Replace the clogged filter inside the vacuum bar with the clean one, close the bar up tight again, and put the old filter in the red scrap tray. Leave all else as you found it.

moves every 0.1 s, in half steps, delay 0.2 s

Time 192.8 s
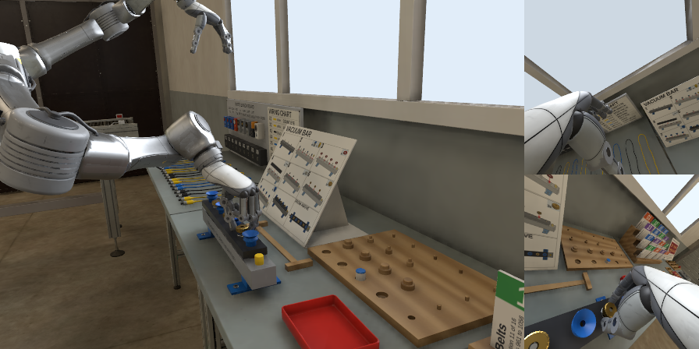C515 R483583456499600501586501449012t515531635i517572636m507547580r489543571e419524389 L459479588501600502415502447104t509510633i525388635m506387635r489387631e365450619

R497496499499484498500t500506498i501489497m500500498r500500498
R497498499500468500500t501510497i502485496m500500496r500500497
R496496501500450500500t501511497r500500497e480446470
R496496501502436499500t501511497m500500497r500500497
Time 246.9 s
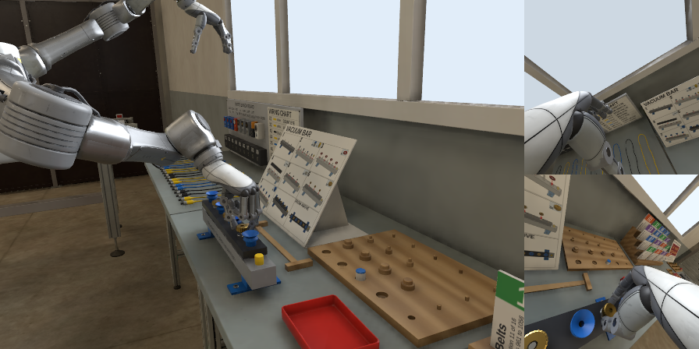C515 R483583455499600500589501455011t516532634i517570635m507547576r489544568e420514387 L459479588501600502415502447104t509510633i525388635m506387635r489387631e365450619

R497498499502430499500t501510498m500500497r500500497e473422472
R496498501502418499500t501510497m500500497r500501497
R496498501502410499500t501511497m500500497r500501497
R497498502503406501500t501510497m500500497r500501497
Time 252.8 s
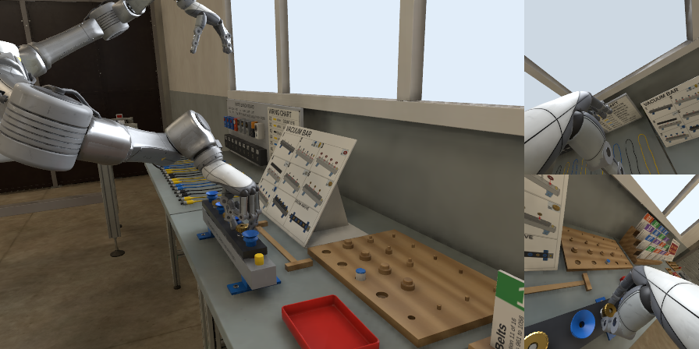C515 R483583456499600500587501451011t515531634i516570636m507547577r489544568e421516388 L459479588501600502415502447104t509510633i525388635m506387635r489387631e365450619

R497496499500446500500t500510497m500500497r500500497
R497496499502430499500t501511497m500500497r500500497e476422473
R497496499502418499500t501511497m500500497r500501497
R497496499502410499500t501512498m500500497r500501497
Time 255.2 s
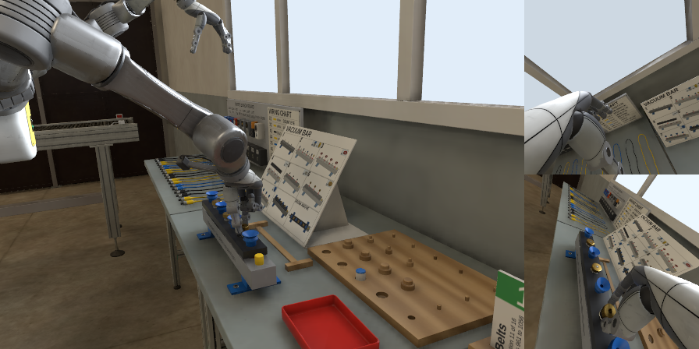C515 R483582455500600499535501594014t515529634i517569635m507548568r489546561e420481387 L459479588501600502415502447104t509510633i525388635m506387635r489387631e365450619

Rt500500499i500501500
Rt500499500
Rt500497500i500503500
Rt499495500i500507500m500499504r500498503
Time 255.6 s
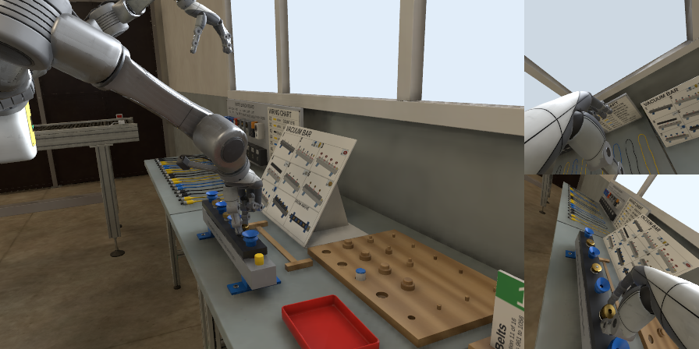C515 R483582455500600499535501594016t515527634i517570635m507548567r489547561e420481387 L459479588501600502415502447104t509510633i525388635m506387635r489387631e365450619

Ri499506500m500498507r500497506
Rt500499500m500498508r500497507
R497498499500502500500m499500507r500499506
R497498499500514500500m499501506r500499505
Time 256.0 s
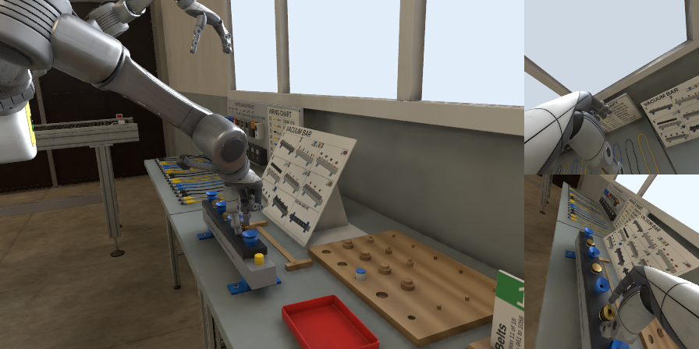C515 R483582455500600499535501594022t514523634i517576635m507546574r489544566e420481387 L459479588501600502415502447104t509510633i525388635m506387635r489387631e365450619

R499498498500528500500m500500502
R499496498499536498500m500500502
R496496501499540498500
R492498503502540499500
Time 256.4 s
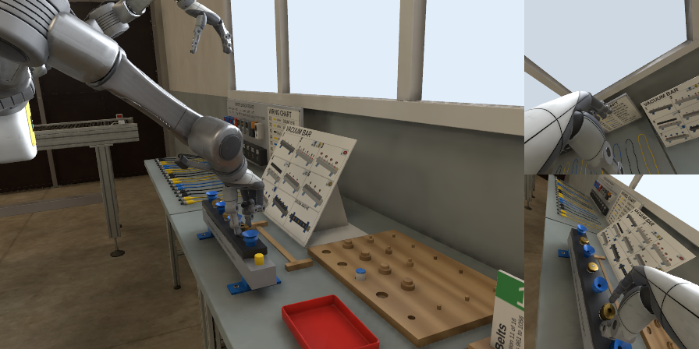C515 R484582455499600499550501587021t514524634i516577635m507547579r489543571e418479387 L459479588501600502415502447104t509510633i525388635m506387635r489387631e365450619

R492500503502544499500
R494500502502550499500e488532482
R496500501502558499500
R497498499502570499500
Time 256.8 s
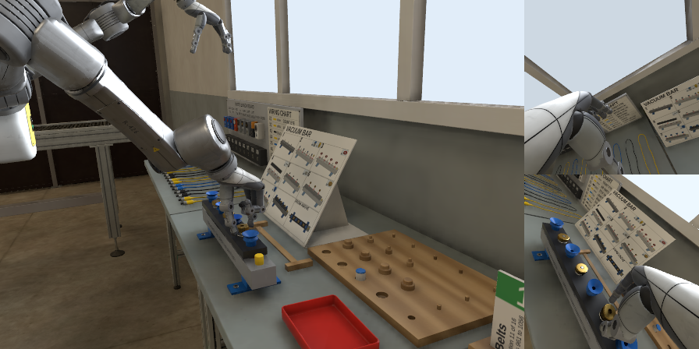C515 R483582456499600499574502567021t514524634i516577636m507547579r489543571e416480385 L459479588501600502415502447104t509510633i525388635m506387635r489387631e365450619

R497498502501584497500
R498496501499592498500
R497498499499592498500
R497498499500588500500
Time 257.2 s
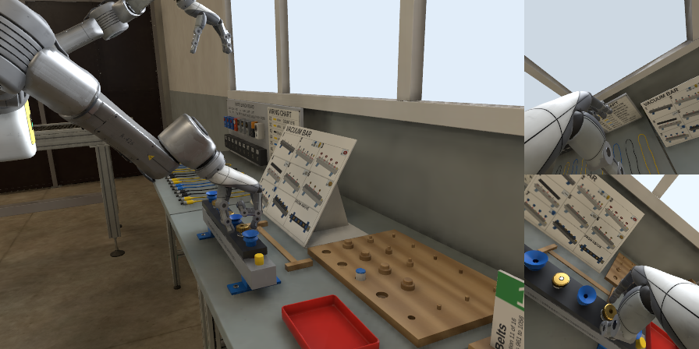C515 R483582456499600501598501518021t514524634i516577635m507547579r489543571e415492382 L459479588501600502415502447104t509510633i525388635m506387635r489387631e365450619

R496500501498580501500
R495498503497564502500
R495498503496548501500
R497498502497532499500
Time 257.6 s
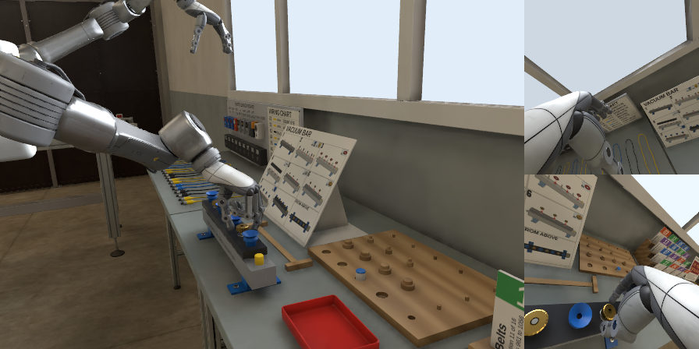C515 R483582455500600502593501463021t514524634i516577635m507547579r489543571e419510386 L459479588501600502415502447104t509510633i525388635m506387635r489387631e365450619

hold
R496500501498504501500
R496498501
R496498501498500501500
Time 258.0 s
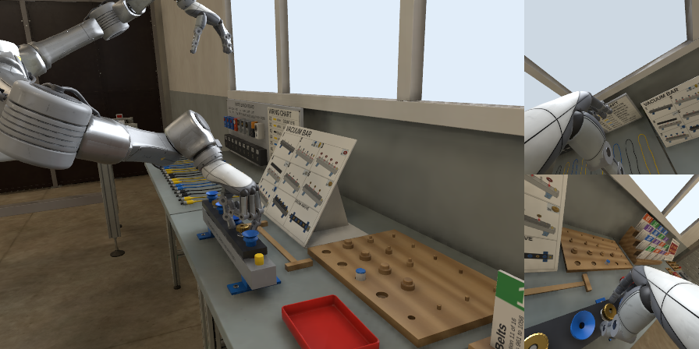C515 R483582456500600501586500450021t514524634i516577636m507547579r489543571e421515388 L459479588501600502415502447104t509510633i525388635m506387635r489387631e365450619

hold
hold
Rt501504500i500496500
Rt501506500i500495500
Ri500495500
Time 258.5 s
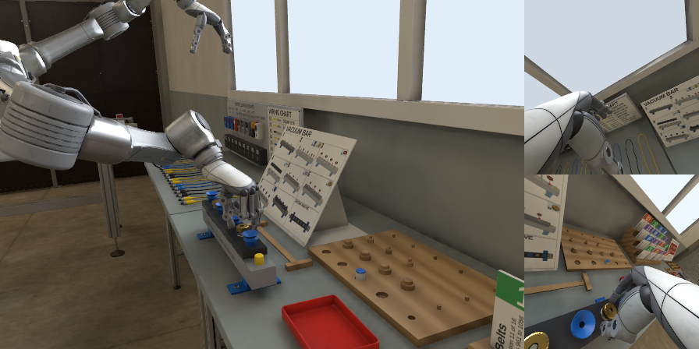C515 R483582456499600500586501450021t514524634i516577636m507547579r489543571e421515389 L459479588501600502415502447104t509510633i525388635m506387635r489387631e365450619

Rt501505500i500495500
Rt501504500i500494500
Rt501504500i500499500
R497498499500492500500t500503499i500495499
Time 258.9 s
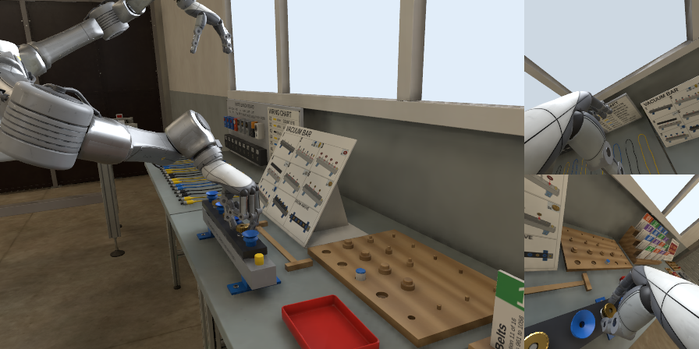C515 R483582456499600500586501450012t515531635i516572636m507547579r489543571e421515389 L459479588501600502415502447104t509510633i525388635m506387635r489387631e365450619

R497498499500478500500t500507498i501491497m500500498r500501498
R497498499500462500500t501511497i502487496m500500496r500500497
R497498499502446499500t501511497r500500497
R497496499502430499500t501512497m500500497r500500497
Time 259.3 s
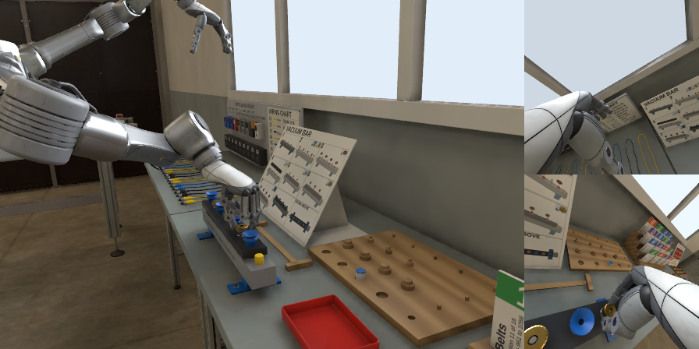C515 R483583455499600500593501462011t515531634i517570635m507547578r489544569e419511386 L459479588501600502415502447104t509510633i525388635m506387635r489387631e365450619

R497496499502418499500t501512497i501489497m500500497r500500497
R496496501500408500500t501512497m500500497r500500497e482404488
R497496502503404501500t501512497m500500497r500501497
R498498501503410501500t501512497m500500497r500501497
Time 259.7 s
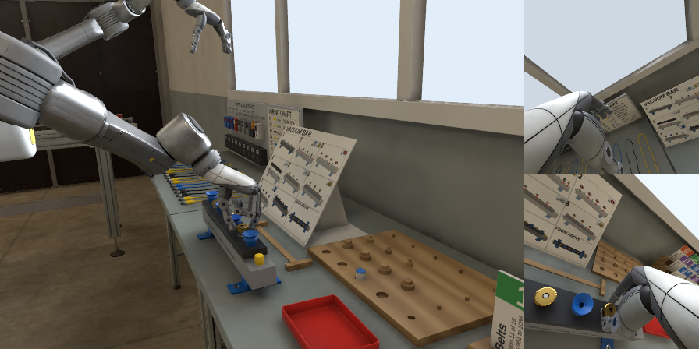C515 R483583455499600499599501516011t515531634i517570635m507547574r489544565e414494382 L459479588501600502415502447104t509510633i525388635m506387635r489387631e365450619

R497498499503424501500t501512497m500500497r500501497
R497496499503434501500t501512497m500500497r500501497
R499496498503442501500t501512497m500501498
R502496499502452499500t501512497m500501498r500501499
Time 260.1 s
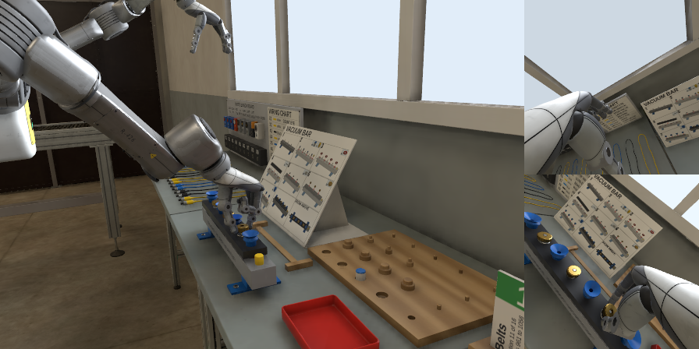C515 R483583455499600499574502567011t515531634i516570635m507547570r489545562e415482384 L459479588501600502415502447104t509510633i525388635m506387635r489387631e365450619

R499496498499458498500t501512497m500501499r500501499
R497496499499460498500t501512497m500501499
R497498502500460500500t501512497
R498496504501466502500t501512497
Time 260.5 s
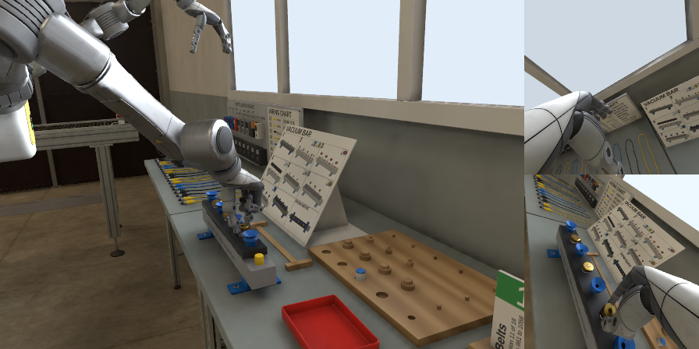C515 R483583455500600499550501587012t515531634i517570635m507548568r489546560e418478387 L459479588501600502415502447104t509510633i525388635m506387635r489387631e365450619

R498496504501478502500t501512497
Rt501512497
Rt501512497
Rt501512497
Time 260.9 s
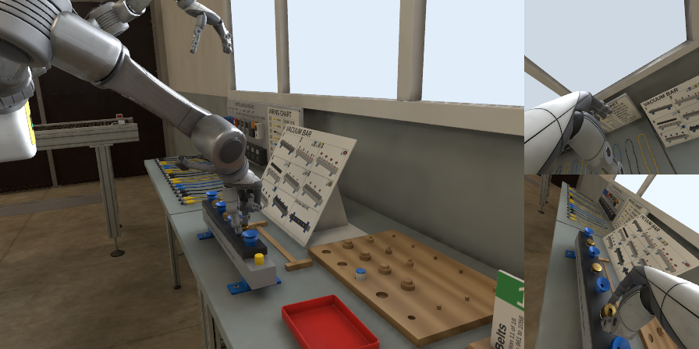C515 R483583455500600500535500594012t515531634i517569635m507549568r489546560e420480387 L459479587501600502415502447104t509510633i525388635m506387635r489387631e365450619

Rt501512497
Rt501512497
R498494504t501512497
Rt501512497
R499492503t501513497
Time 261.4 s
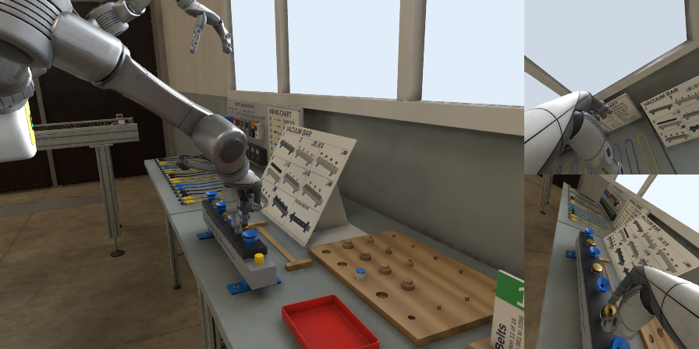C515 R483582455500600500535501594012t515531634i517569635m507549568r489546560e420480388 L459479588501600502415502447104t509510633i525388635m506387635r489387631e365450619

Rt501513497
Rt501513497
R498494501t501513497i501491498
Rt501513497
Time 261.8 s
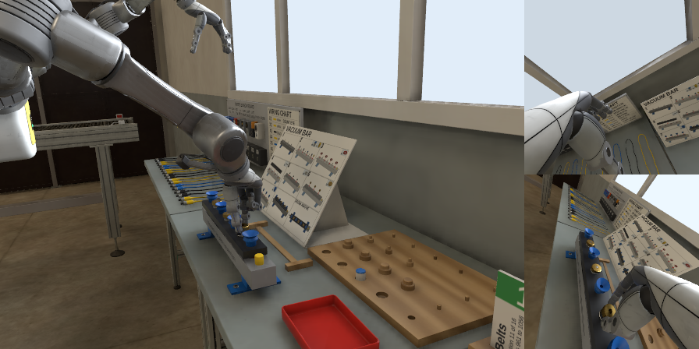C515 R483582455500600500535501594012t515530634i517569635m507549568r489546560e420480388 L459479588501600502415502447104t509510633i525388635m506387635r489387631e365450619

Rt501513497
Rt501513496
Rt501513496
Rt501513496
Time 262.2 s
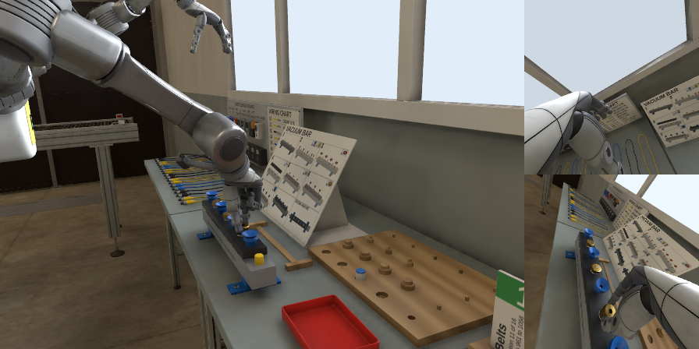C515 R483582455500600500535501594012t515531634i516569635m507549568r489546560e420480388 L459479588501600502415502447104t509510633i525388635m506387635r489387631e365450619

Rt501512497
Rt501512497
Rt501512497
R497492502t501512497
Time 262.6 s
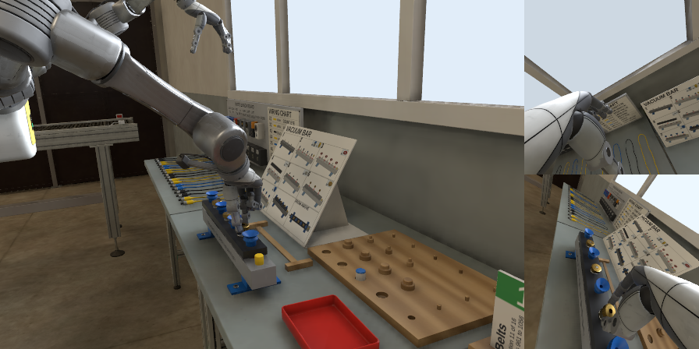C515 R483582455500600500535501594012t515531634i516569635m507549568r489546560e420480388 L459479588501600502415502447104t509510633i525388635m506387635r489387631e365450619

R497488502t501512497
R496482501t501513497
R496478501t501513497
R497474499t501513497i502489497
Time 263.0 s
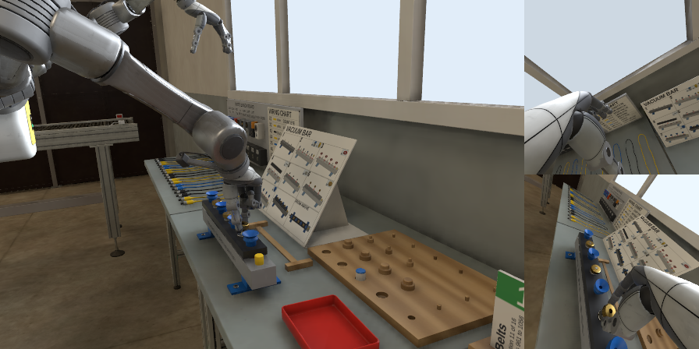C515 R483580455500600500535500594012t515531634i516570636m507549568r489546560e419478388 L459479588501600502415502447104t509510633i525388635m506387635r489387631e365450619

R497474499t501512497
R496474498t501512497
R497476499t500512497
R496482501t500512497
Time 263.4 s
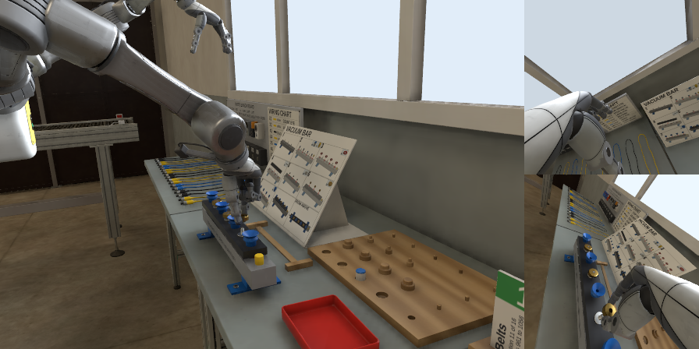C515 R483575455500600500535500594011t515532634i517570636m507549568r489546560e418475388 L459479588501600502415502447104t509510633i525388635m506387635r489387631e365450619

R496488501t500512497
Rt500512497
Rt500512497
Rt500512497
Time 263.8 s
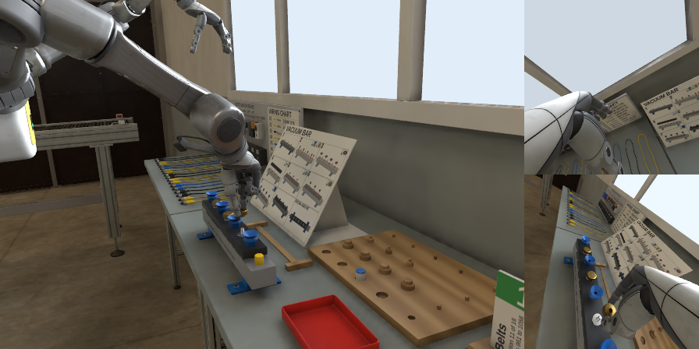C515 R483573455500600500535500594011t515532634i517570636m507549568r489546560e417473388 L459479588501600502415502447104t509510633i525388635m506387635r489387631e365450619

Rt500512497
R498496501t500512497
R503496498500504500500t500512497
R509496492500506500500t500512497
R519498485500512500500t500512497
R528500481500516500500t500512497
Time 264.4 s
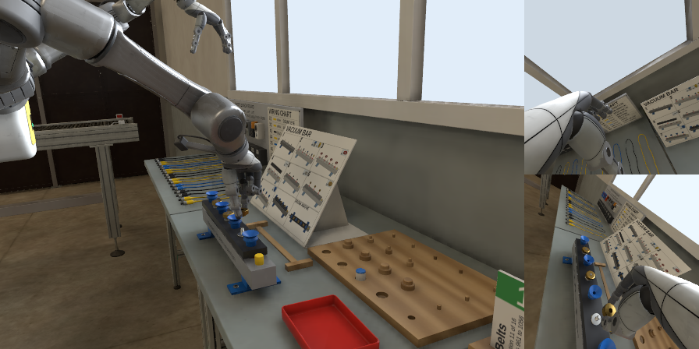C515 R484573454499600500537500593011t515532634i517570636m507549568r489546560e417473388 L459479588501600502415502447104t509510633i525388635m506387635r489387631e365450619

R539502476500520500500t500512497
R550500470499524498500t500512497
R557500466499526498500t500512497
R559500462499528498500t500512497
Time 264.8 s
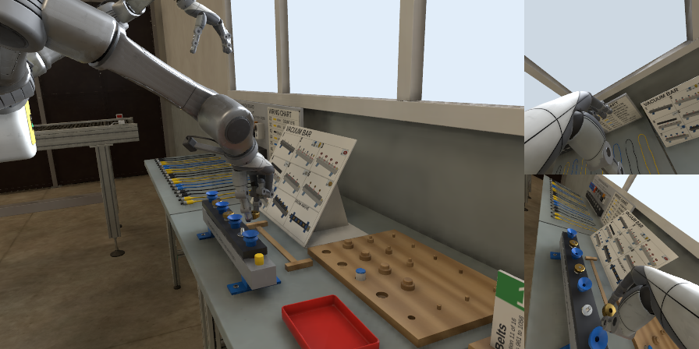C515 R492574449499600500549501587011t515532634i517570636m507549568r489546560e418476388 L459479588501600502415502447104t509510633i525388635m506387635r489387631e365450619

R561500458499528498500t500512497
R564502456499528498500t501512497
R569510455499526498500t501512497
R565526457499524498500t501512497
